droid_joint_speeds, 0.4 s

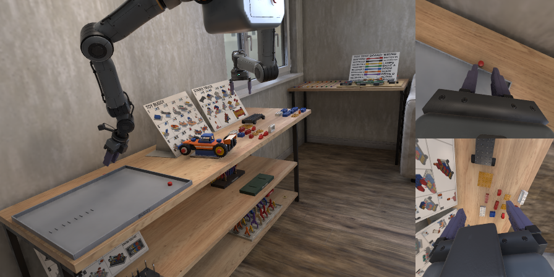R joints 2 8 34 100 18 -107 18, 359 -524 984, 0 0 -100, -94 -34 0, 94. L joints 64 34 -128 74 -15 -38 -40, 539 313 832, 54 18 -82, 26 -96 -4, 32. Torso joints 613. Base. Camera -574 986 1250, 60 -74 -29, -79 -60 -11

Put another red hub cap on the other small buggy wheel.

[0.00, 0.00, 0.00, -0.01, 0.00, 0.01, 0.00, 0.00, -0.26, 0.07, -0.04, -0.43, 1.00, 0.45, -0.88, 0.66, 0.003, 0.000, 0.000, 0.000]
